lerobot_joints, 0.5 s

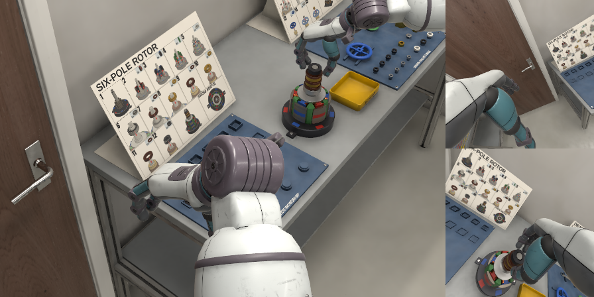R joints 139 78 -112 116 66 -64 51, 683 -433 195, -1 -2 -100, 99 -12 -1, 48, tips 22 24 153, 34 92 155, 8 92 154. L joints 122 75 -58 122 -96 95 -135, 585 357 437, 0 0 -100, -100 0 0, 119, tips 21 14 152, 30 -130 154, 6 -130 154. Torso joints 449. Camera 219 851 1242, 36 -60 -72, -86 -51 0
{"right_j1.pos": 138.7, "right_j2.pos": 78.5, "right_j3.pos": -111.8, "right_j4.pos": 116.3, "right_j5.pos": 65.9, "right_j6.pos": -63.6, "right_j7.pos": 50.6, "right_grip.pos": 40, "right_thumb_x.pos": 21.7, "right_thumb_y.pos": 23.8, "right_thumb_z.pos": 152.8, "right_index_x.pos": 33.6, "right_index_y.pos": 91.9, "right_index_z.pos": 154.7, "right_middle_x.pos": 8.5, "right_middle_y.pos": 91.5, "right_middle_z.pos": 154.2, "left_j1.pos": 121.7, "left_j2.pos": 74.5, "left_j3.pos": -58.0, "left_j4.pos": 122.2, "left_j5.pos": -96.1, "left_j6.pos": 95.4, "left_j7.pos": -134.8, "left_grip.pos": 100, "left_thumb_x.pos": 21.4, "left_thumb_y.pos": 13.5, "left_thumb_z.pos": 151.9, "left_index_x.pos": 29.9, "left_index_y.pos": -129.6, "left_index_z.pos": 153.6, "left_middle_x.pos": 5.8, "left_middle_y.pos": -130.2, "left_middle_z.pos": 154.5, "t1.pos": 448.5}

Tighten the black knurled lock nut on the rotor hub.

{"right_j1.pos": 136.3, "right_j2.pos": 79.4, "right_j3.pos": -109.6, "right_j4.pos": 105.8, "right_j5.pos": 100.0, "right_j6.pos": -52.9, "right_j7.pos": -11.0, "right_grip.pos": 40, "right_thumb_x.pos": 21.6, "right_thumb_y.pos": 23.9, "right_thumb_z.pos": 152.8, "right_index_x.pos": 33.6, "right_index_y.pos": 92.0, "right_index_z.pos": 154.6, "right_middle_x.pos": 9.5, "right_middle_y.pos": 91.5, "right_middle_z.pos": 154.2, "left_j1.pos": 121.7, "left_j2.pos": 74.5, "left_j3.pos": -58.1, "left_j4.pos": 122.2, "left_j5.pos": -96.1, "left_j6.pos": 95.4, "left_j7.pos": -134.8, "left_grip.pos": 100, "left_thumb_x.pos": 21.4, "left_thumb_y.pos": 13.5, "left_thumb_z.pos": 151.9, "left_index_x.pos": 29.9, "left_index_y.pos": -129.6, "left_index_z.pos": 153.6, "left_middle_x.pos": 5.8, "left_middle_y.pos": -130.1, "left_middle_z.pos": 154.5, "t1.pos": 448.9}
